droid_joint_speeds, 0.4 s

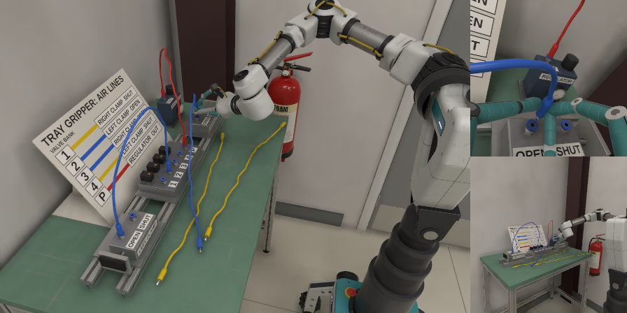R joints 108 36 -115 106 -150 86 20, 735 -243 129, 81 -43 -40, -47 -88 -1, 5, tips 0 -15 198, 4 4 196, -4 4 198. Torso joints 314. Camera 330 738 740, 21 -76 -62, -96 -27 1

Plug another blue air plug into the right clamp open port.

[-0.02, 0.03, 0.03, -0.01, 0.03, -0.05, 0.02, 0.91, 0.000, 0.000, 0.000, 0.000, 0.000, 0.000, 0.000, 0.000, 0.000, 0.000]
